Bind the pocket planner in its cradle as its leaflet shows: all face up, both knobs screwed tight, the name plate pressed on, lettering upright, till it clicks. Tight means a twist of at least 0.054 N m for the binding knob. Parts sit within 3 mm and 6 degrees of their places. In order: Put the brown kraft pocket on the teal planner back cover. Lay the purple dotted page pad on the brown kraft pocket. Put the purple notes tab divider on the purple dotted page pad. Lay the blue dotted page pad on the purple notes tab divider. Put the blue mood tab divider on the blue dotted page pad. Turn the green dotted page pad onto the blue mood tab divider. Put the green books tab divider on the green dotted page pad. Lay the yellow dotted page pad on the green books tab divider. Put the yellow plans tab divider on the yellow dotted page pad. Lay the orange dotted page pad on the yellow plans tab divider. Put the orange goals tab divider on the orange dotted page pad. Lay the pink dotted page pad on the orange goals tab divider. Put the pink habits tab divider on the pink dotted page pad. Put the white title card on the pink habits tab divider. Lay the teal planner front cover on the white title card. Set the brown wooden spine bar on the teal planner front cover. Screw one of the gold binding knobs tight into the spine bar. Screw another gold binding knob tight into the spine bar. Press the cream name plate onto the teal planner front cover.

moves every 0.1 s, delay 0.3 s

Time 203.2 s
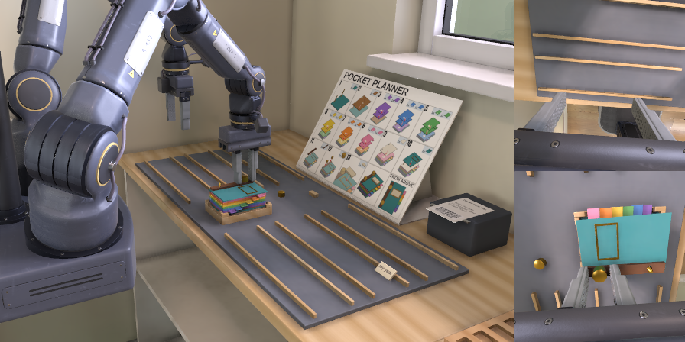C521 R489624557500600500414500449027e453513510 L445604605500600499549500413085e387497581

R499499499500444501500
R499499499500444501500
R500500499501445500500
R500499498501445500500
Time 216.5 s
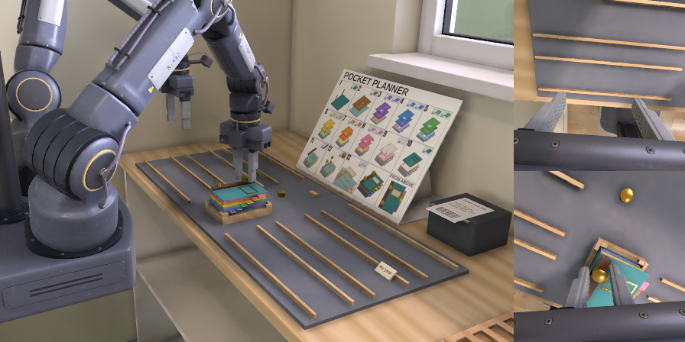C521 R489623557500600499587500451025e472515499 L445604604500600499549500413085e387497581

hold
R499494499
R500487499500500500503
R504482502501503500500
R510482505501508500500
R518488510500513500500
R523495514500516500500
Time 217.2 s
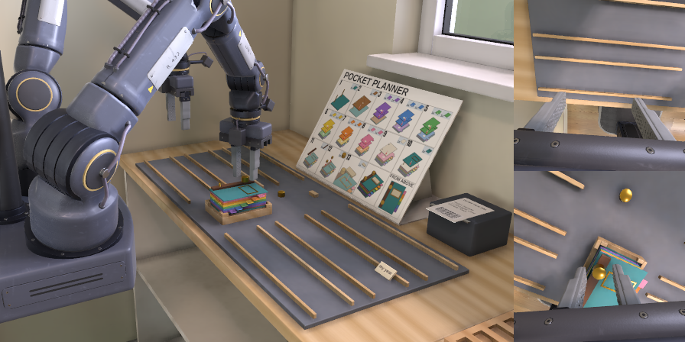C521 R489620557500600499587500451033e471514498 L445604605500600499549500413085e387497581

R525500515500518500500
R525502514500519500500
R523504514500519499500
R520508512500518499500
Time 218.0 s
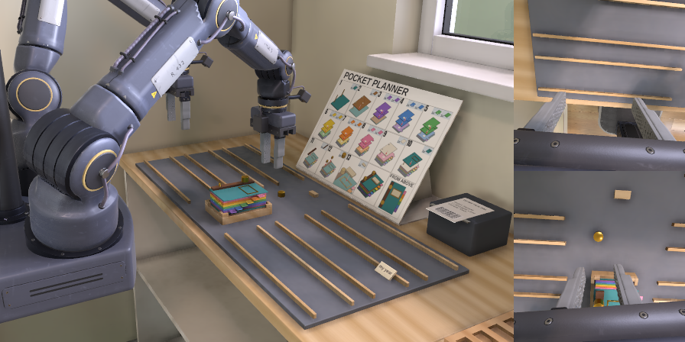C521 R506617568500600499559500419036e474523505 L445604605500600499549500413085e387497581

R502507500
hold
R500499499500500500500
hold
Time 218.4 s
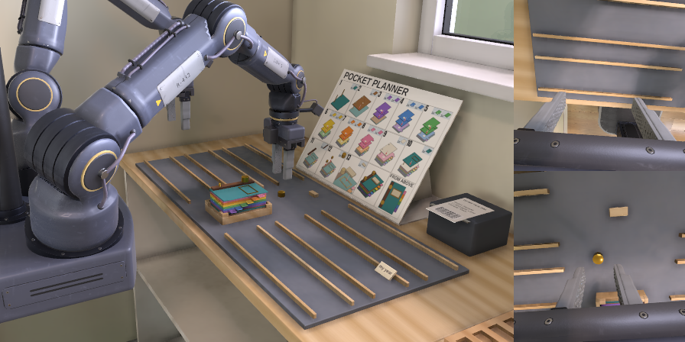C521 R511626571499600500550500413036e477531510 L445604605500600499549500413085e387497581

hold
R499505499
R498512500
R498519499
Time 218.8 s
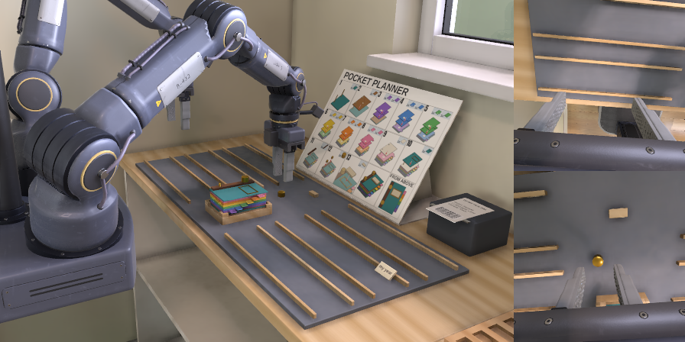C521 R511627571500600499549500413036e477532510 L445604604500600499549500413085e387497581

R499522499
R499519499
R499515499
R500507499
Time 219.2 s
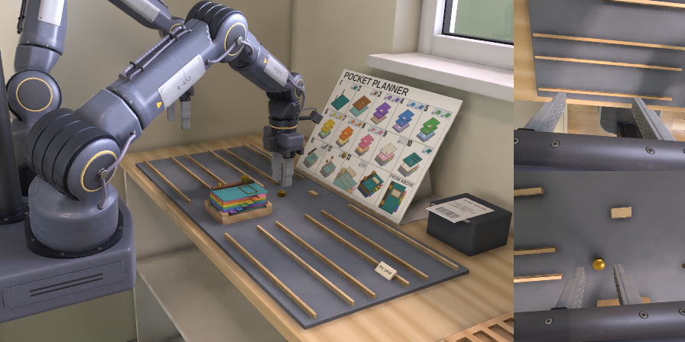C521 R511631571500600499549500413036e477534512 L445604605500600499549500413085e387497581

hold
hold
R499499499501500500464
hold
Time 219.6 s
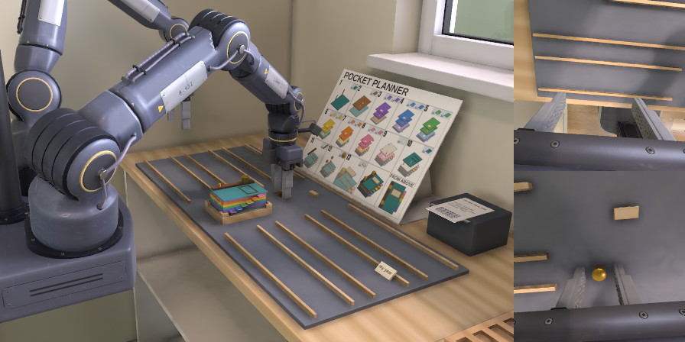C521 R511638571500600499549500413036e478538513 L445604605500600499549500413085e387497581

hold
hold
hold
hold
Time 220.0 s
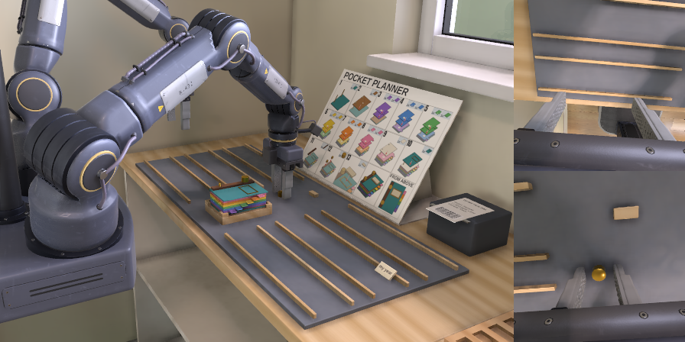C521 R511638571500600500549500413028e478537513 L445604604500600499549500413085e387497581

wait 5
R500493499
R499485499
R497470498
R494460495
R485455490
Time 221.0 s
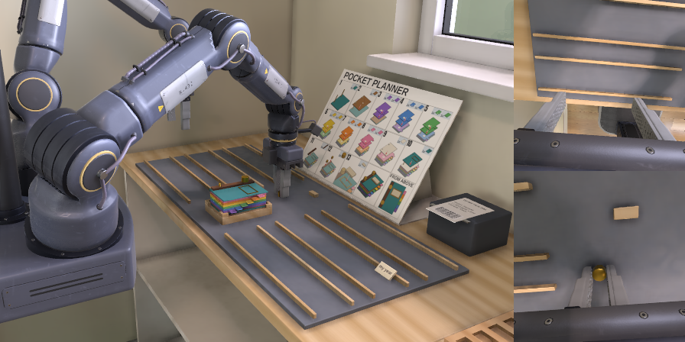C521 R511637571500600500549500413017e478537513 L445604605500600499549500413085e387497581

R473459483
R463470477
R457483473
R454493471
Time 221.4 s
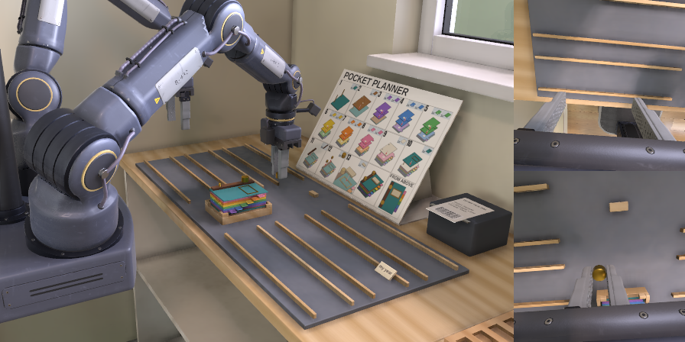C521 R508623569500600500549500413017e475527508 L445604605500600499549500413085e387497581

R452497470
R456499472
R463500476
R476502484
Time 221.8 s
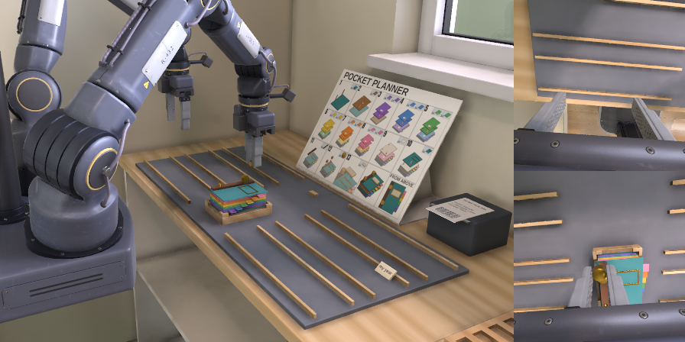C521 R492614560500600501549500413017e466512499 L445604605500600499549500413085e387497581

R487504491
R494503496
hold
hold
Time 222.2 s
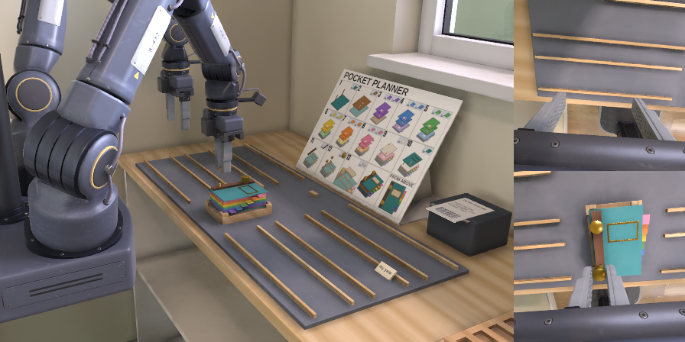C521 R477615550500600500549500413017e459504493 L445604604500600499549500413085e387497581

hold
R500500499
R500502499
R500504499
R499505499
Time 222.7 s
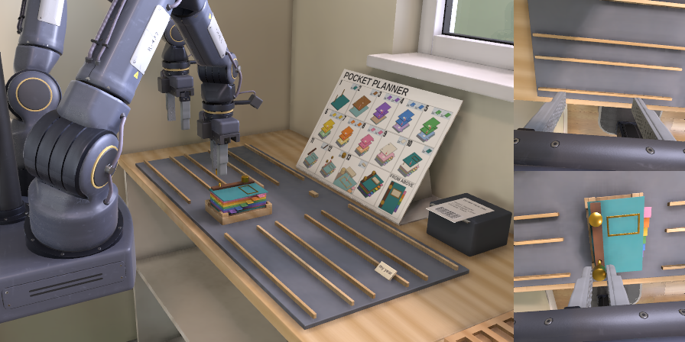C521 R475616550500600500549500413017e459504493 L445604604500600499549500413085e387497581

R499505499
R500505499
R500505499
R500504499
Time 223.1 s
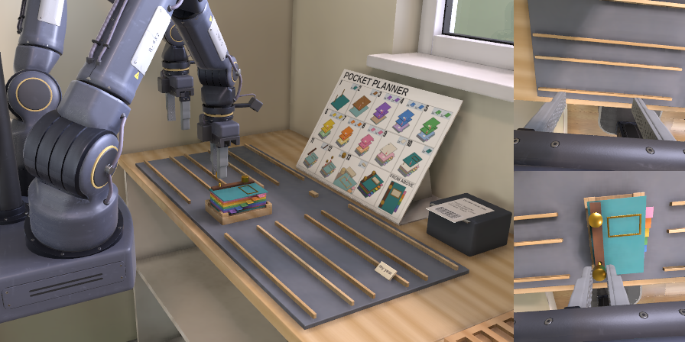C521 R475617550500600500549500413017e459505494 L445604604500600499549500413085e387497581

R499504499
R499504499
R499504499
R500503498
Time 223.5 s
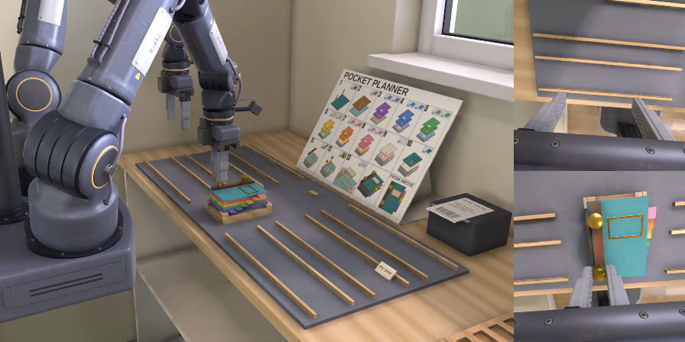C521 R475620550500600500549500413017e460506495 L445604605500600499549500413085e387497581

R500502498
R500502499
hold
hold
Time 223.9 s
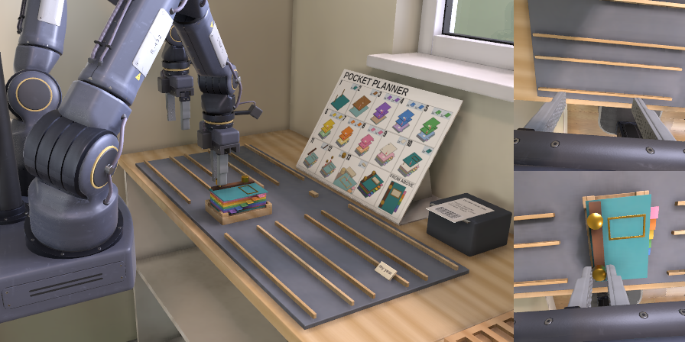C521 R475621549500600500549500413017e460507496 L445604605500600499549500413085e387497581

R500500499500521500500
R500500499500542500500
R500500499500553500500
R500500499500553500500
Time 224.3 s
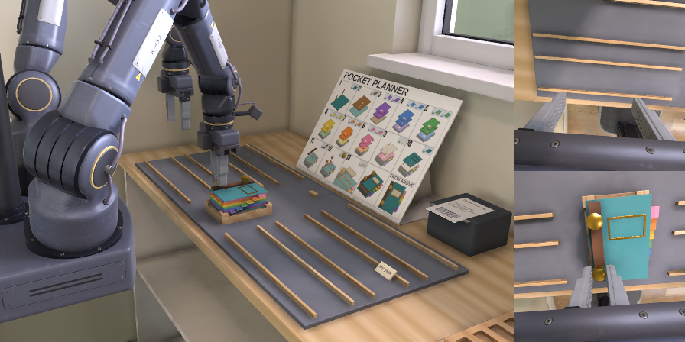C521 R475622549500600500548500412017e460507497 L445604604500600499549500413085e387497581

R500500499500552500500
R500500499500552500500
R500500499500552500500
R500500499500552500500
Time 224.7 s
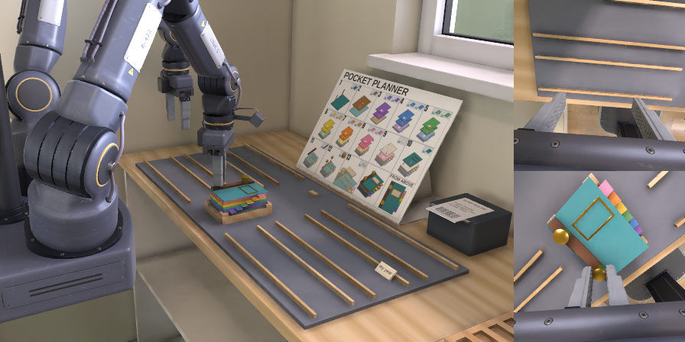C521 R475622550499600500476500403017e453506500 L445604605500600499549500413085e387497581

R500500499499552500500e482503511
R500500499499553500500
R500500499500552499500
R500500499500552499500
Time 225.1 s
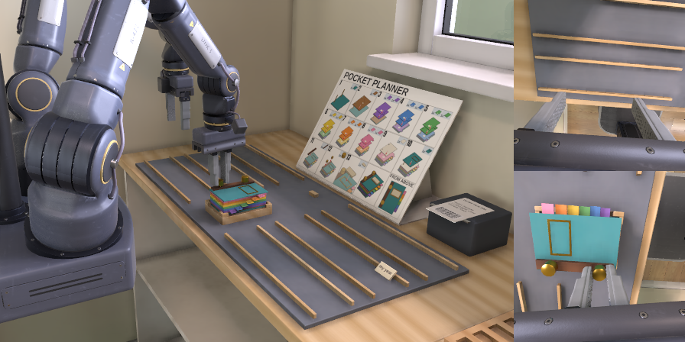C521 R475622550499600501416500446017e445506504 L445604605500600499549500413085e388497581

R499500499500552500500
R499500499500549500514
R499500499500532500510
hold
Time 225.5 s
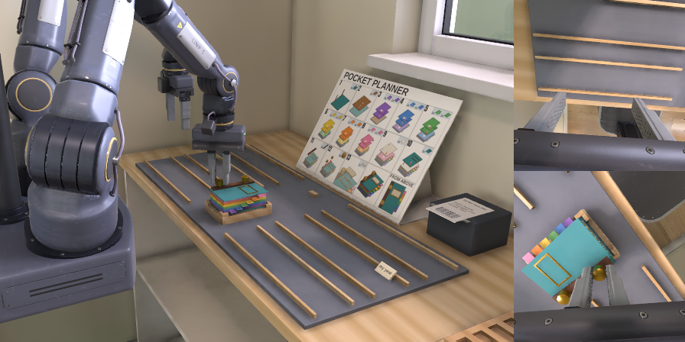C521 R475622550500600500402500518017e437508509 L445604605500600499549500413085e388497581

hold
R500499499500496499500
R500499499500477499500
R499499499500456500500
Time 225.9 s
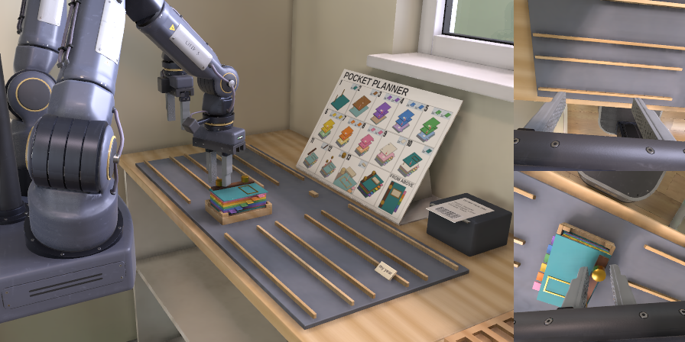C521 R475622550500600500415500553027e431510512 L445604605500600499549500413085e387497581

R500500498500445500500
R500499499500442500500
R500499499500441500500
R500499499500441500500
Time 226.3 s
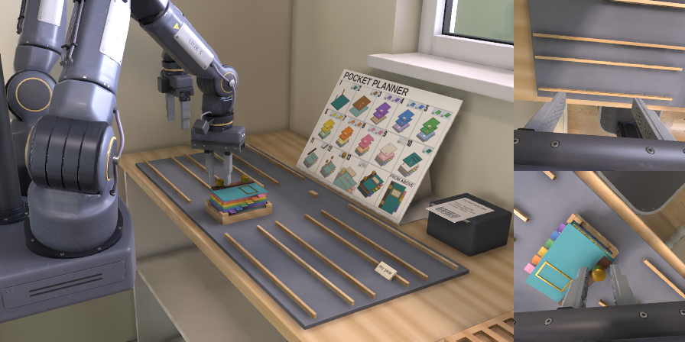C521 R475622550500600500401500515027e435508510 L445604605500600499549500413085e387497581

R500499499500442501500
R499499499500442501500
R500499499500443500500
R499500498500441500500
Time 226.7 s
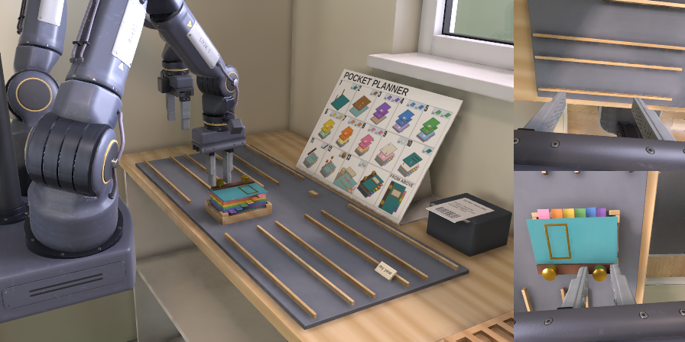C521 R475622550500600500423500436027e444506505 L445604605500600499549500413085e387497581

R499500498500442500500
R500499499500442501500
R500499499500443500500
R500500499500442500500
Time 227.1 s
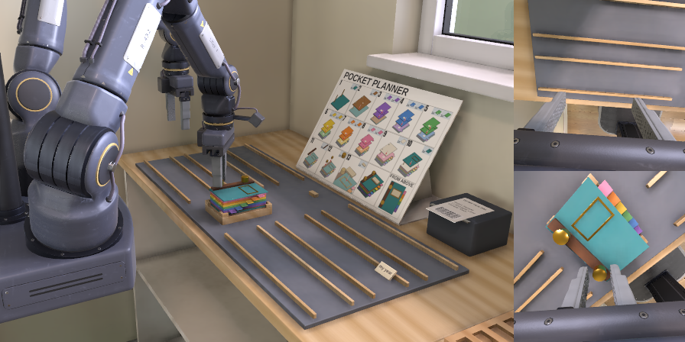C521 R475622550500600500495500400027e453506501 L445604605500600499549500413085e387497581

R499500498500441500500
R500499499500442501500
R500499499500443500500
R500500499500443500500
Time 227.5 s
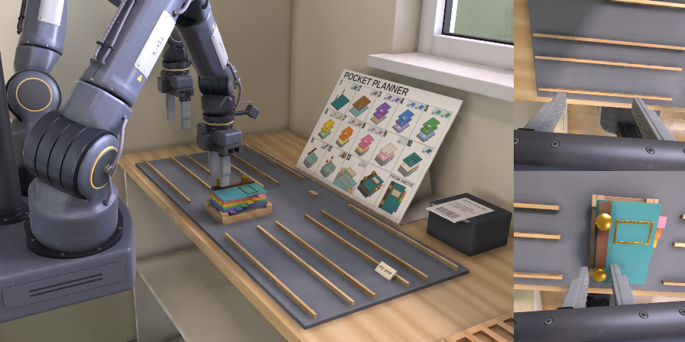C521 R475622550500600499570500429027e461507496 L445604605500600499549500413085e387497581

R499500499500443500500
R499500499500442500500
R499499499500442500500
R499499499500441500500
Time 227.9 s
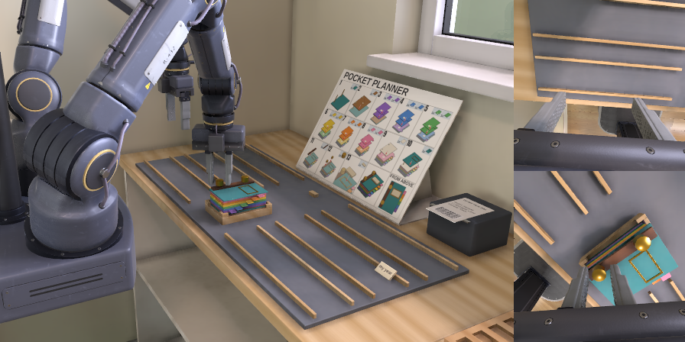C521 R475622550500600499600500503027e469510493 L445604604500600499549500413085e387497581

R500500499500443500500
R500500499500443500500
R500500499500442500500
R499499499500442501500
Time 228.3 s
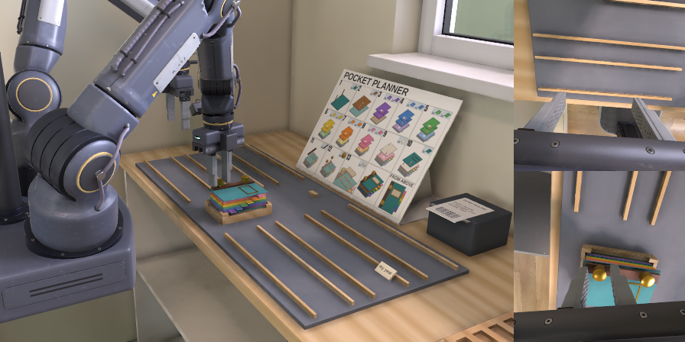C521 R475622550501600500565500576027e477513489 L445604604500600499549500413085e387497581

R499500499500441501500
R500499499500441500500
R499499499500442500500
R499499499500445500500
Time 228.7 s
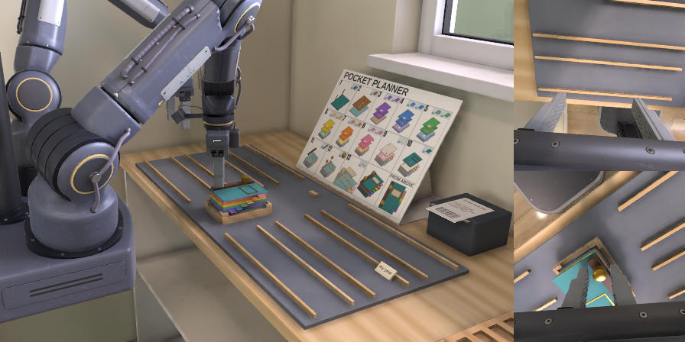C521 R475622550500600500488500599027e483518486 L445604604500600499549500413085e387497581

R500500500501465500500
R500500499
R499500499500498500500
R499499499500500500473
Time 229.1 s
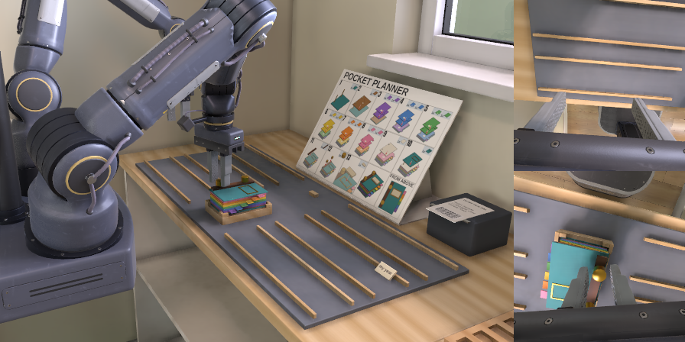C521 R475622550500600500421500562027e489523484 L445604604500600499549500413085e387497581

hold
hold
hold
hold
hold
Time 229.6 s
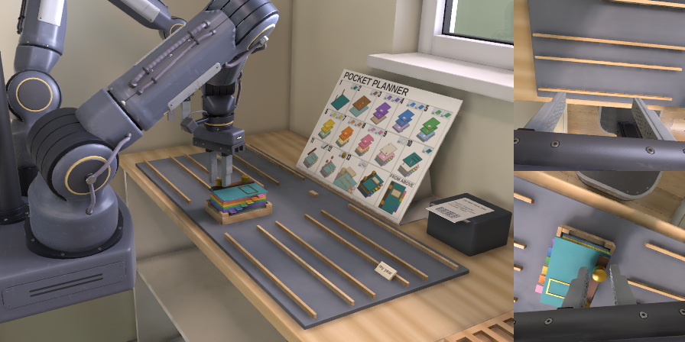C521 R475622550500600500418500558027e490524483 L445604604500600499549500413085e387497581

hold
hold
R500500499500523500500
R500500499500546500500
R500500499500557500500
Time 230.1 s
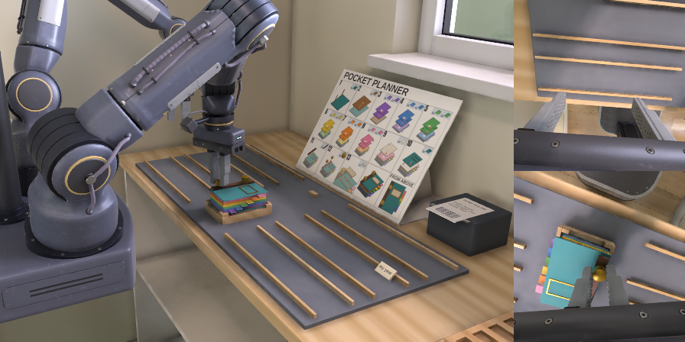C521 R475622550500600500418500558017e490524483 L445604604500600499549500413085e387497581

R500500499500558500500
R500500499500559500500
R500500499500558499500
R500500499500558499500
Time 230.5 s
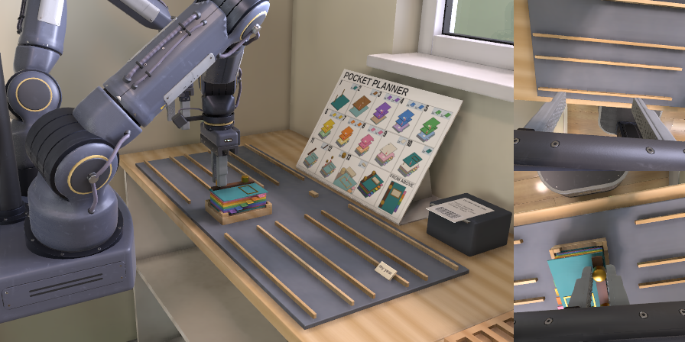C521 R475622550500600500467500595017e486520485 L445604604500600499549500413085e387497581

R500500499500559500500
R500500499500557500500
R500500499500559500500
R500500499500557500500
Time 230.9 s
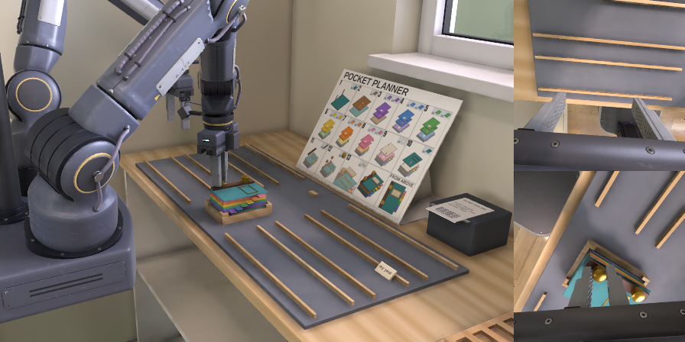C521 R475622550501600500547500588017e479515488 L445604604500600499549500413085e387497581

R500500498500558500500
R500500498499559500500
R499500498499557500500
R499500499500558500500
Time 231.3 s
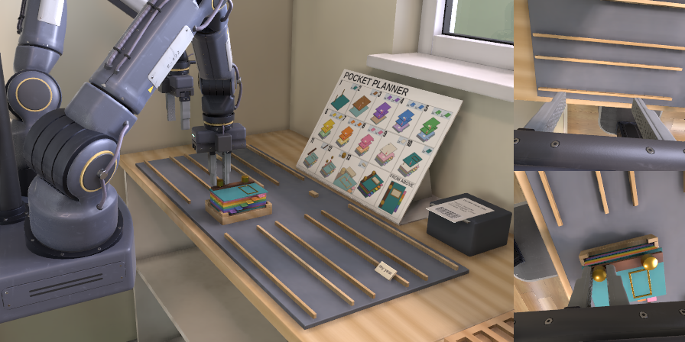C521 R475622550500600500594500535017e473511491 L445604604500600499549500413085e387497581

R499500499500558500500
R499500499500557500500
R499500499500558500500e484497509
R499500499500558500500
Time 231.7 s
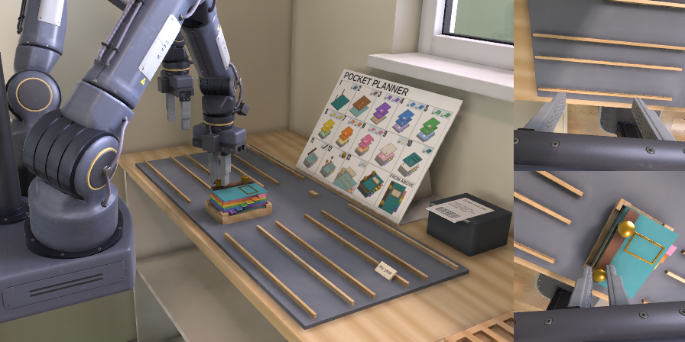C521 R475622550500600500583500444017e465508495 L445604605500600499549500413085e387497581

R499500499500559500500
R499500499500558500500
R499500499500558500500
R499500499500558500500
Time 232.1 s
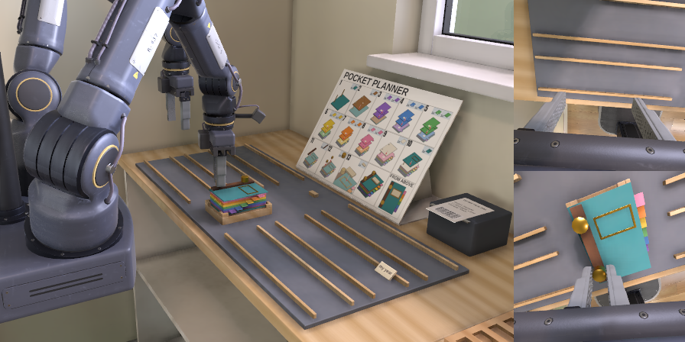C521 R475622550499600500516500401017e458507498 L445604604500600499549500413085e387497581

R500500499500559500500
R500500499500558500500
R500500500499557500500
R500500500499557500500
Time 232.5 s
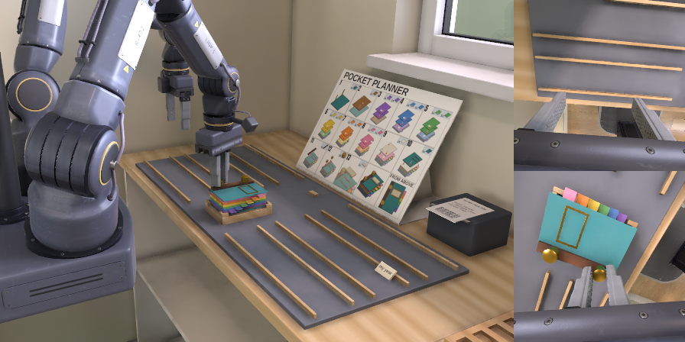C521 R475622549499600501437500422017e449506503 L445604604500600499549500413085e387497581

R500500500500557499500
R500500499500558499500
R500500499500555499515
R500500499500534499510
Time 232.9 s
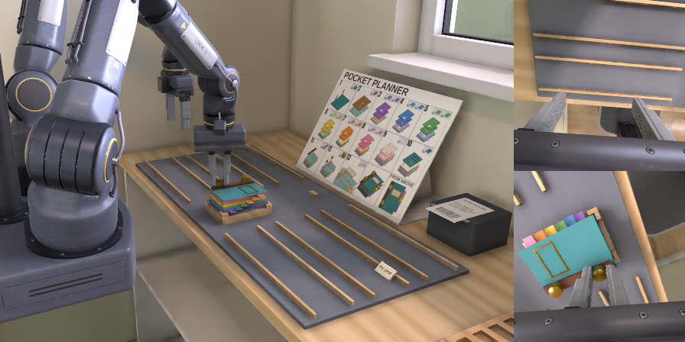C521 R475622550499600500400499493017e439507508 L445604604500600499549500413085e387497581

R500500499500514500500
hold
hold
hold
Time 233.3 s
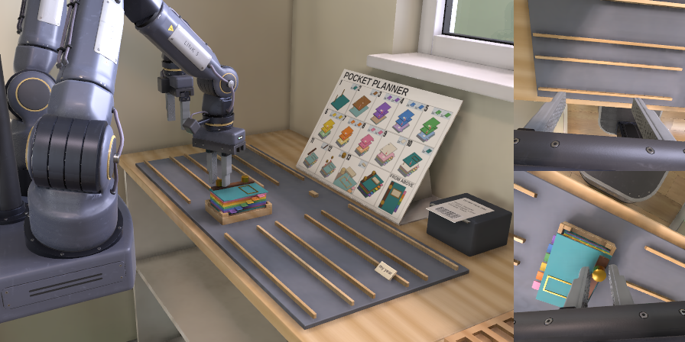C521 R475622550500600500414500551024e431510513 L445604605500600499549500413085e388497581

R499499499500495499500
R499499499500476499500
R499499499500456500500
R500500499500445501500
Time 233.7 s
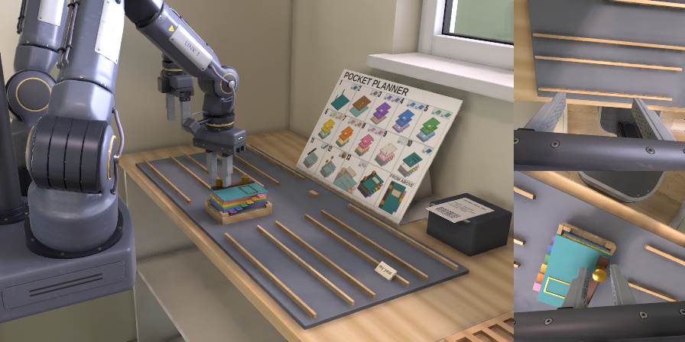C521 R475622550500600500415500553027e431510513 L445604605500600499549500413085e387497581

R500500499501443500500
R500499499501442500500
R499499498500442500500
R500499499500443500500
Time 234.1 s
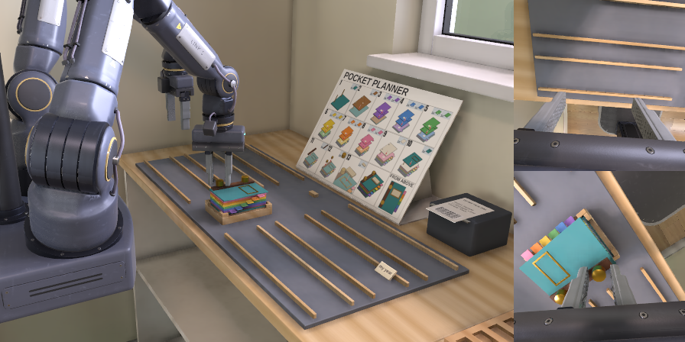C521 R475622550500600500400500493027e436508510 L445604605500600499549500413085e387497581

R500499499500443500500
R500499499500441500500
R499499498500441500500
R499500498500442500500
